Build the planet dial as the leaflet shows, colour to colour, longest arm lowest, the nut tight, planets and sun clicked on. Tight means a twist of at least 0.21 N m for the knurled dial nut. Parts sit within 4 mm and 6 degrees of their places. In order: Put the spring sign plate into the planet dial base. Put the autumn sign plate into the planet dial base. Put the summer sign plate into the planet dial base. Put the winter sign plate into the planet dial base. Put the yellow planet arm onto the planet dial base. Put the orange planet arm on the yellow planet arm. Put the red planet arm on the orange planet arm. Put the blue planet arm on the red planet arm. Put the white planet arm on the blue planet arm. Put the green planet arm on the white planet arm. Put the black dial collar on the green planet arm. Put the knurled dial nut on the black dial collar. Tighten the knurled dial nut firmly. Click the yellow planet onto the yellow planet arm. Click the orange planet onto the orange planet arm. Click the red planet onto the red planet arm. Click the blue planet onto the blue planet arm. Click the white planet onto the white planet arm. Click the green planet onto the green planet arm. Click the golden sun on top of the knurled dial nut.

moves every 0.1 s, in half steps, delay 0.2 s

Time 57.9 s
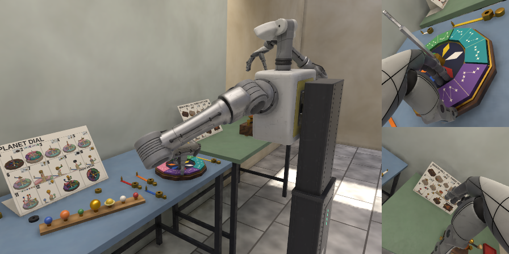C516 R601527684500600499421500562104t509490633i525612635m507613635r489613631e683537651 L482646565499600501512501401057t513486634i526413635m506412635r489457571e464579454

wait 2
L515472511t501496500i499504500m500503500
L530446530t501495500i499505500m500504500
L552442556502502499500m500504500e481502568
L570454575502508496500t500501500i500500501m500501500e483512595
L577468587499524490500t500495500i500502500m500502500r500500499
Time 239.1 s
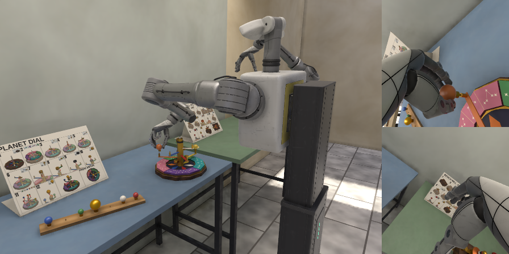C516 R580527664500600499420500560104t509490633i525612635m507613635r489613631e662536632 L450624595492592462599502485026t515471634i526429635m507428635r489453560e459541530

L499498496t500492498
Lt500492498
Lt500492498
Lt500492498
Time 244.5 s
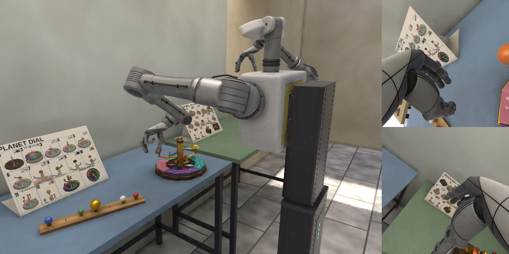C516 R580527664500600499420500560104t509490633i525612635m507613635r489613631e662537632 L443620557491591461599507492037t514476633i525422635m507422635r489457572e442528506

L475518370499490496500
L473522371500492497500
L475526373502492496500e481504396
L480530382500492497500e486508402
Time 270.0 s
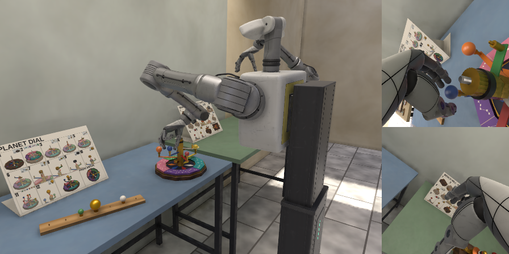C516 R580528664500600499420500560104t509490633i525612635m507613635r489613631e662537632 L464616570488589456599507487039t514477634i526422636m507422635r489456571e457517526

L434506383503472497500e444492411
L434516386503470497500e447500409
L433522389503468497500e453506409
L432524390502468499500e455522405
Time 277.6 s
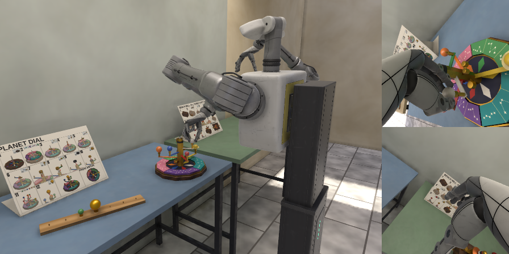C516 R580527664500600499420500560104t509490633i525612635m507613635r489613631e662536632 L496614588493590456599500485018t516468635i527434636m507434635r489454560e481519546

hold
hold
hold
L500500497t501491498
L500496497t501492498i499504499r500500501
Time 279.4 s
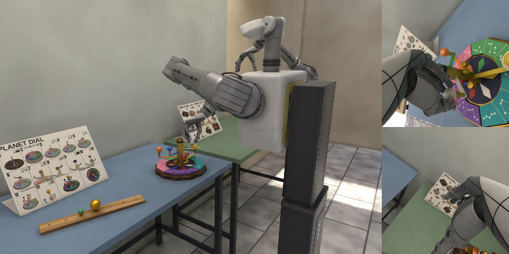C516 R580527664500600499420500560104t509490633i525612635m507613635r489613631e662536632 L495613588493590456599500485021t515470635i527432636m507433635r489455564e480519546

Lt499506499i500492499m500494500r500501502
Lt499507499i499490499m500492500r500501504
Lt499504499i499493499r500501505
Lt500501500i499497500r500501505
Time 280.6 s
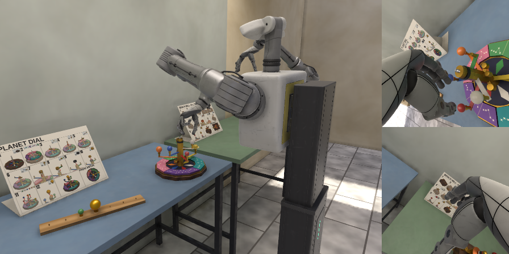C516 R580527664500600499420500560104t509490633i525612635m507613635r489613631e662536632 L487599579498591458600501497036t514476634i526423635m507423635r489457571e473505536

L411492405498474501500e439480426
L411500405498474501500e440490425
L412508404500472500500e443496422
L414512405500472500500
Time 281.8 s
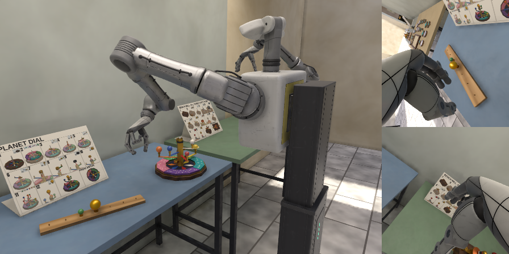C516 R580527664500600499420500560104t509490633i525612635m507613635r489613631e662537632 L433607521522591466583501555036t514476634i526423635m507423635r489457571e440505483

L416536411501474504500e484530443
L416538411500474503500e486534449
L416542411500474503500e487538453
L414542413501476504500
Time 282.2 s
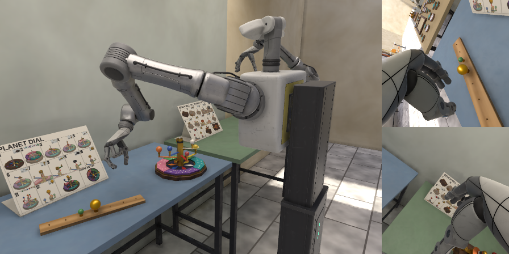C516 R580527664500600499420500560104t509490633i525612635m507613635r489613631e662537632 L415615502528592471570501571036t514476634i526423635m507423635r489457571e437511470

L417546416501478504500
L421546420500478503500
L430544431501482502500
L441542445503486503500
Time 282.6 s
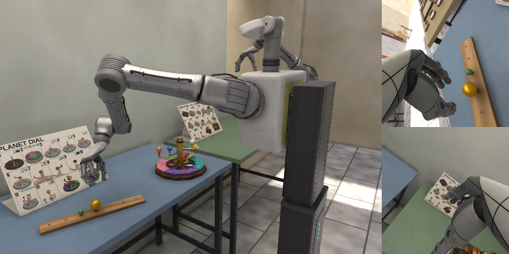C516 R580527664500600499420500560104t509490633i525612635m507613635r489613631e662537632 L397625484532592477556502583036t514476634i526423635m507423635r489457571e434520462

L458540462501490504500
L474534475500492503500
L488518489500496503500
L497504497
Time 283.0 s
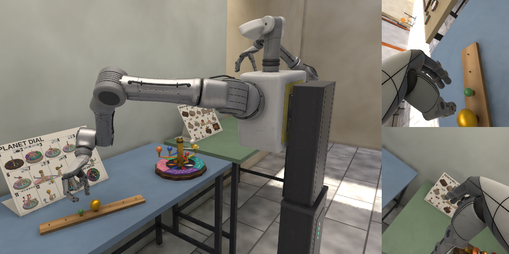C516 R579527664500600499420500560104t509490633i525612635m507613635r489613631e662537632 L387635475533592480547502588036t514476634i526423635m507423635r489457571e433529461

hold
hold
hold
L502500499
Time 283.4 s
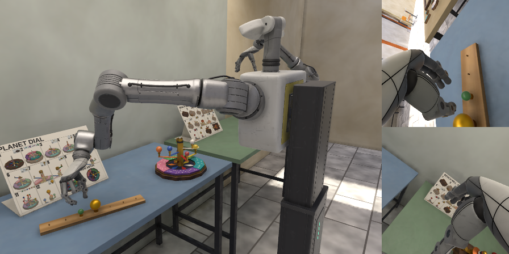C516 R580527664500600499420500560104t509490633i525612635m507613635r489613631e662537632 L387635475532593480547502588036t514476634i526423635m507423635r489457571e433530461

L503500500
L503500500
L501500502
hold
hold
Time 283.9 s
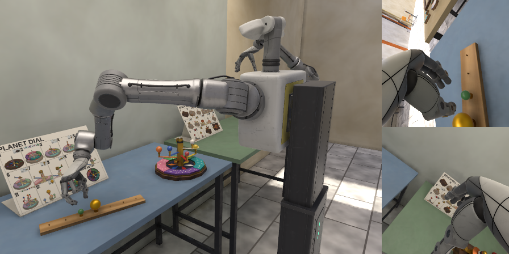C516 R580527664500600499420500560104t509490633i525612635m507613635r489613631e662537632 L387635476532593480548502588036t514476634i526423635m507423635r489457571e433530461

hold
L502518496
L502538496
L500548497502500499500
L499542498
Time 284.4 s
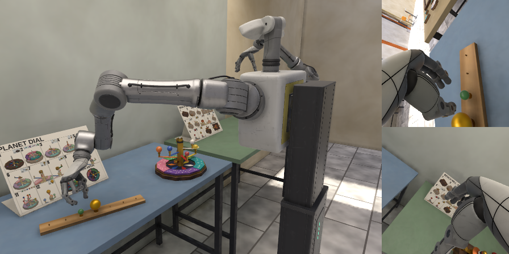C516 R580527664500600499420500560104t509490633i525612635m507613635r489613631e662537632 L387638475532592480547502588036t514476634i526423635m507423635r489457571e433533462

L500534497
L500522497t500499500i500501500m500501500
L500510497t501496500i500505500m500505500
L500504497
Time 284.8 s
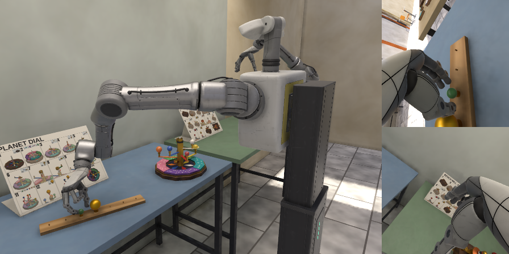C516 R579527664500600499420500560104t509490633i525612635m507613635r489613631e662537632 L387647475533592481547501588036t514476634i526423635m507423635r489457571e433539464

L500502497t501496500i500505500m500505500
Lt501497500i500505500m500505500
Lt500497500i500505500m500505500
Lt501497500i500505500m500505500
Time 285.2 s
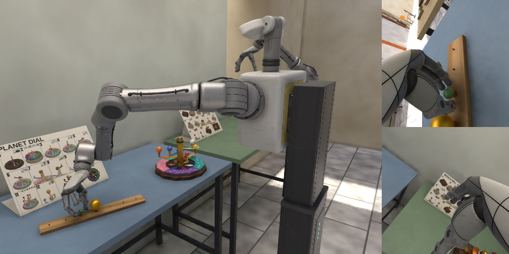C516 R580527664500600499420500560104t509490633i525612635m507613635r489613631e662537632 L387648475533592481547501588026t515471634i526429635m507429635r489457571e433540464

Lt501496500i500505500m500505500
Li500505500m500505500
Lt501496500i500505500m500505500
Lt500498499i500501499m499501499
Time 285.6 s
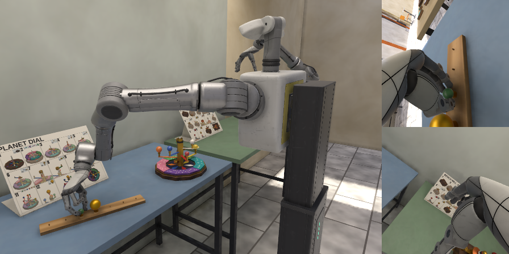C516 R580527664500600499420500560104t509490633i525612635m507613635r489613631e662537632 L387648475533592481547501588017t516468634i526435636m507435635r489457571e433540464

L502496499t500493498i499502499m499502498r500499498
L502492499t501492498m499503498r500500497
L502486499t501491498i499504499m500504499r500500497
L502478499t500493499m500504499r500500497
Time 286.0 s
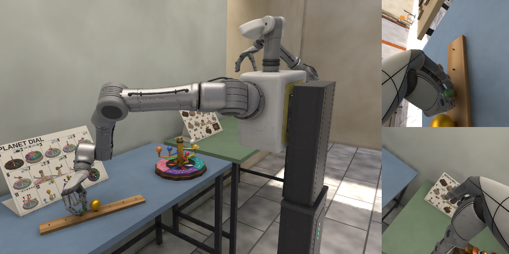C516 R580527664500600499420500560104t509490633i525612635m507613635r489613631e662537632 L387647475533592481548501588015t516467634i526436635m506436635r489456570e433539464

L504466515t500493498i499505498r500500497e501478510
L511448548t500493498r500500497e502466530
L520442580500502500500t500492498r500500497
L529446601500508500500t500492498r500499497
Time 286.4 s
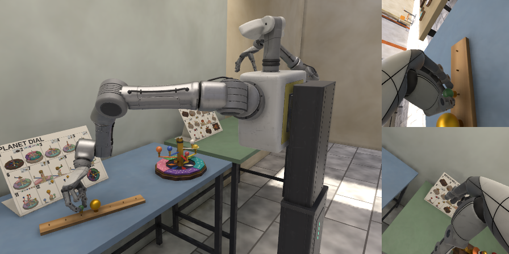C516 R580527663500600500420500560104t509490633i525612635m507613635r489613631e662537632 L388640480533593481548501588014t516467634i525436635m506436635r489456566e433534466

L535452611500514500500t500492498r500499497
L539454613499520498500t500492498r500499497
L548458611499526498500t500492498r500499498e512476568
L560460603500528500500t500492498e514470561
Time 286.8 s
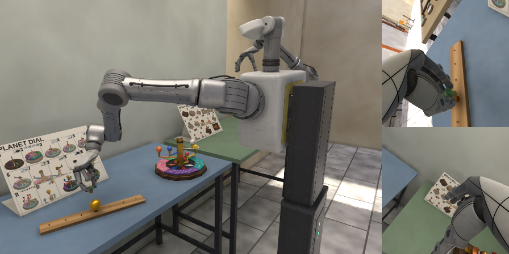C516 R580527664500600499420500560104t509490633i525612635m507613635r489613631e662537632 L393630500530593478554502584014t516467634i525436635m506436635r489455562e434528477

L566462601502530499500t500492498r500498499e517470561
L569464599502530499500t500492498
L569468596502532499500t499492498
L570470593500532497500t499492498
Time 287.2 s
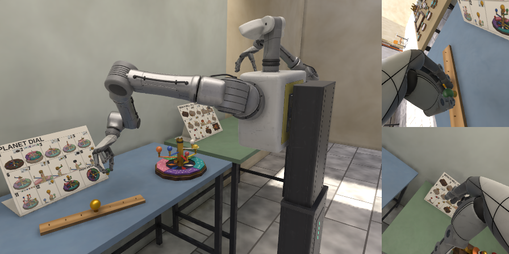C516 R580527664500600499420500560104t509490633i525612635m507613635r489613631e662537632 L406622523525593472571502570014t516467634i525436635m506436635r489454560e437521489

L574472589499532498500t499492498e527484566
L577470589500532500500t499492498e531482568
L581472588502534499500t499492498e535482570
L584474589502534499500t499492498i500504499
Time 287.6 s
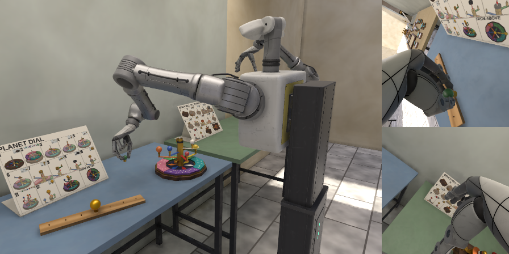C516 R580527664500600499420500560104t509490633i525612635m507613635r489613631e662537632 L421616543518592466586502551014t516467634i525436635m506436635r489453560e443517503

L587474589502534499500t499492498
L587474586502532499500t499492498
L589476585500532500500t499492498i499504499
L592476585500532500500t499492498e555492569
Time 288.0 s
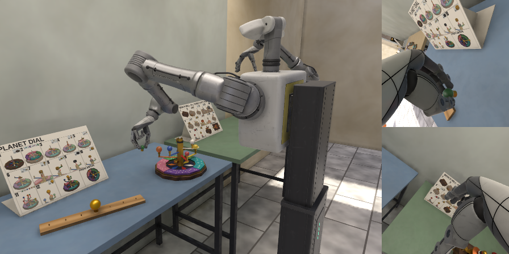C516 R580527664500600499420500560104t509490633i525612635m507613635r489613631e662537632 L438610563509593463596502528014t516466634i526436635m506436635r489453560e451514516

L592478585502530499500t499492498e559492568
L589480585502528499500t499492498
L583486581502528499500t498492498
L574492576502524499500t498492498
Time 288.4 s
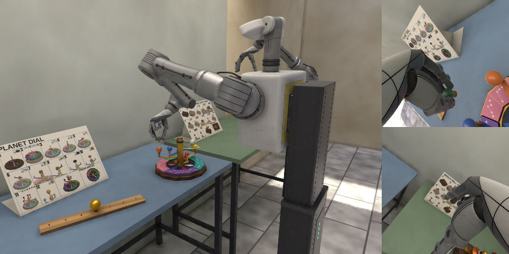C516 R580527664500600499420500560104t509490633i525612635m507613635r489613631e662537632 L457606583500592462600502505014t516466634i526436635m506436635r489453560e463512531

L562502565502520499500t498492498
L547514550501516502500t498492498
L528518531501510502500t498492498
L512514511502504499500t498492498e517512514
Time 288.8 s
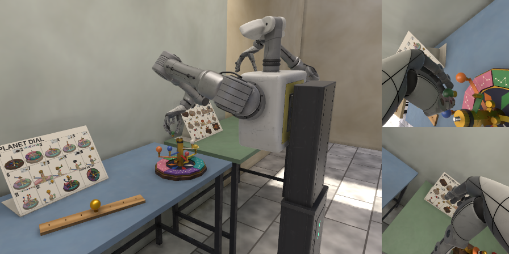C516 R580527664500600499420500560104t509490633i525612635m507613635r489613631e662536632 L472605599494592462599501488014t516466634i526436635m506436635r489453560e474517541

L502508499t498492498
L499502496t498492498
L499500496t498492498
Lt498492498
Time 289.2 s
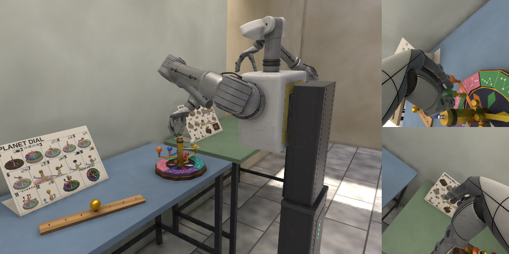C516 R580527664500600499420500560104t509490633i525612635m507613635r489613631e662536632 L475608602493592462599501485014t516466634i526436635m506436635r489453560e476518543

Lt498492498
Lt498492498
Lt498492498
Lt498492498
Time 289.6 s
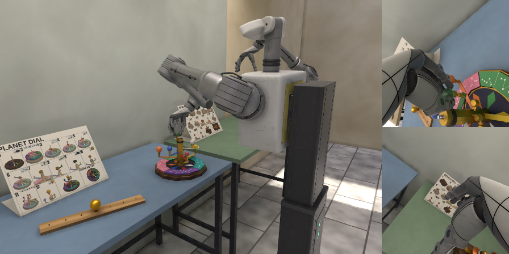C516 R580527664500600499420500560104t509490633i525612635m507613635r489613631e662537632 L474608602493592463599501485014t516466634i526436635m506436635r489453560e476518543

Lt498492498
L499496496t498492498
Lt498492498
L499496496t497492498
Lt497492498
Lt497492498
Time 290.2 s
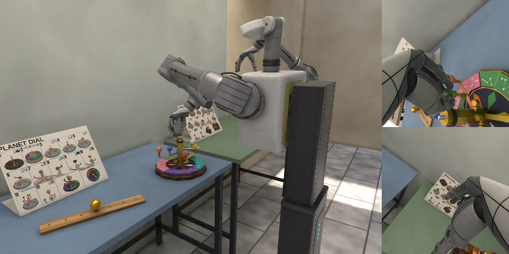C516 R580527664500600499420500560104t509490633i525612635m507613635r489613631e662537632 L474608602493592463599501485014t516466634i526436635m506436635r489453560e476518542

Lt497492498
L500498497497500497500t497492498
L497500497494500492500t497492498
L496500498491500489500t497492498
L496502498491500489500t497492498
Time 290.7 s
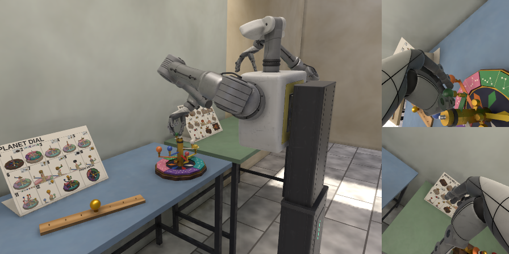C516 R580527664500600499420500560104t509490633i525612635m507613635r489613631e662536632 L474608602496592460599498485014t516466634i526436635m506436635r489453560e475518542

L499506498t497492498
L502508499t497492498
L502508499t497492498
L500510497t497492498
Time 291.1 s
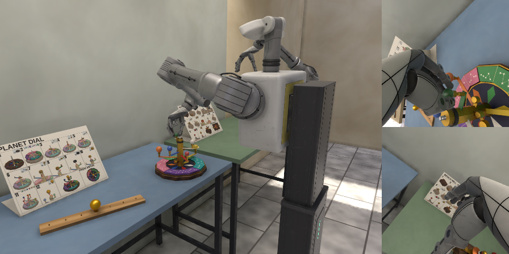C516 R580527664500600499420500560104t509490633i525612635m507613635r489613631e662536632 L474609602500590456599493485014t516466634i526436635m506436635r489453560e475521543

L499510496t497492498
L501510494t497492498
Lt497492497
L499506496t497492497
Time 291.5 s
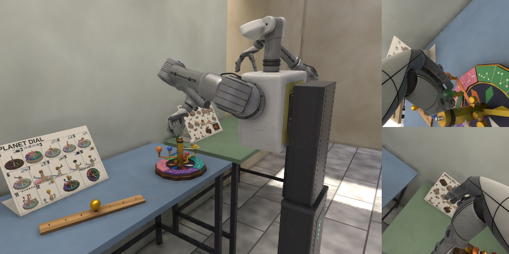C516 R580527664500600499420500560104t509490633i525612635m507613635r489613631e662536632 L474611602500590457599493485014t516467634i526437635m506437635r489453560e475522543

Lt497491497
Lt497491497
Lt497491498i499502500m501501500
L502500496t497493499
L502496496t498493499i499501500r500501501
L499494496t498494499r500501502
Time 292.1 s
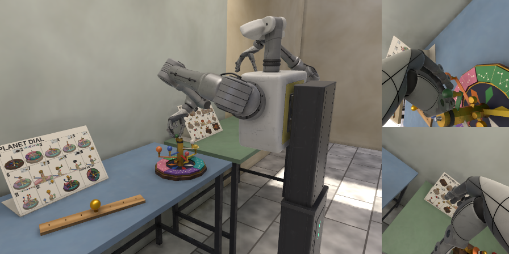C516 R580527664500600499420500560104t509490633i525612635m507613635r489613631e662536632 L474611602500590457599493485015t516468634i525437636m507437635r489453560e475522543

L499492496t498495498r500501503
L499492496t498495499
Lt498495499m500501500r500501502
Lt498495499i500503499
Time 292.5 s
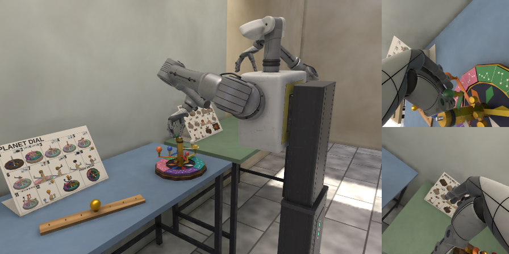C516 R580527664500600499420500560104t509490633i525612635m507613635r489613631e662536632 L474611602500590457599493485015t516468634i525436636m507437635r489454563e475521543

Lt498495499
Lt499496499i500502499
Lt500499500i500501500
Lt500501500i499500500m500499500
Li499499500
Lt500501500i499499500m500498500
Lt500501500i500498500
Lt500503500i500497500m500497500
Lt499506500i500492500m500492500r500500502
Lt499506500i500491500m500490500r500501504
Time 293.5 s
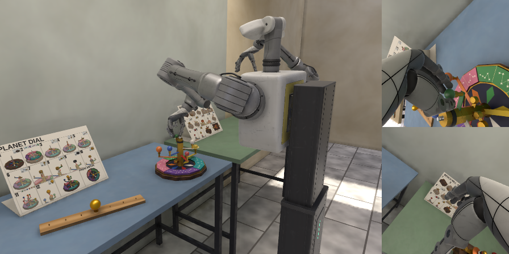C516 R580527664500600499420500560104t509490633i525612635m507613635r489613631e662536632 L474610602500590457599493485020t515470635i525433636m507435635r489455564e475521543

Lt499503500r500501505
Lr500501505
Lt500499500
L499494493i501501500m499500500
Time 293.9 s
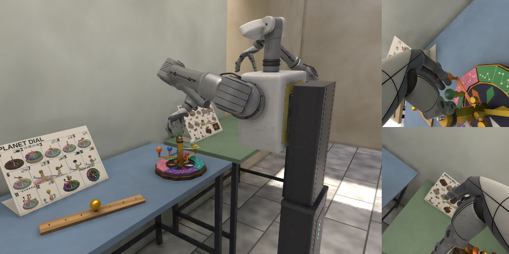C516 R580527664500600499420500560104t509490633i525612635m507613635r489613631e662537632 L474610602500590457599493485034t514475635i525425636m507425635r489456568e475521543

L483474473t500502500i501497500m499497500r500500501
L464454447500498500500t499506500i500494500m500493500
L443458420503496500500t499509500i500490500m500490500e444450442
L432478400501496502500t499509500i500491500m500491500e437456427
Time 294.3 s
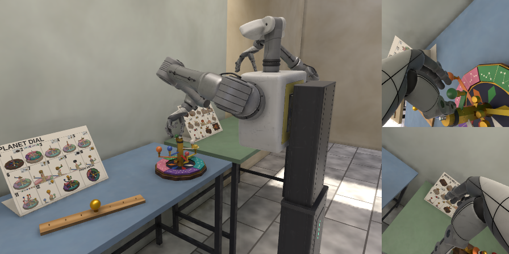C516 R580527664500600499420500560104t509490633i525612635m507613635r489613631e662537632 L470605597500590457599493485038t514476635i526422636m507422636r489456571e470516538

L427492394501494502500t499506499i500495499e436472423
L430502394e439482421
L432510393498494501500e443488420
L432514390500494503500e447494417
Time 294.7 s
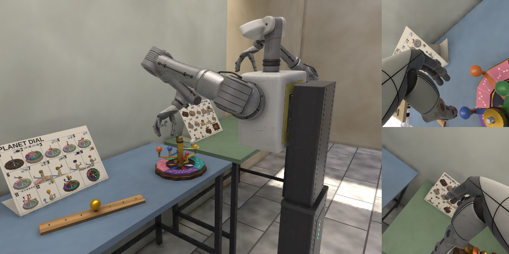C516 R580527663500600499420500560104t509490633i525612635m507613635r489613631e662537632 L455603576500591459599495488055t513485634i526414635m507413636r489456571e456508521

L431518389500494503500e451496413
L429520390501494502500e455502412
L428520391501494502500e460504408
L428520391501496504500e465504404
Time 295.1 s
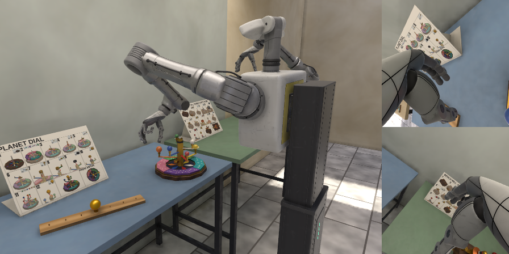C516 R580527664500600499420500560104t509490633i525612635m507613635r489613631e662537632 L440607553501591459600496492056t513485634i525414635m507413636r489456571e445507501

L433522392501496504500e470510408
L435522393501494502500e476512408
L435526393501494502500
L438528391501496504500e480536392
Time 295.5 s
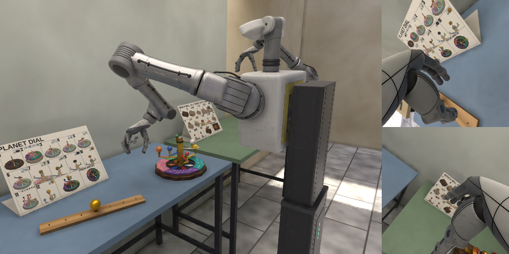C516 R580527664500600499420500560104t509490633i525612635m507613635r489613631e662537632 L427611533500592460600498495056t513485634i525414635m507413636r489456571e438508480

L439530392501496504500e486542392
L442534392503494503500e493550391
L444538395e500544396
L447540399503496503500
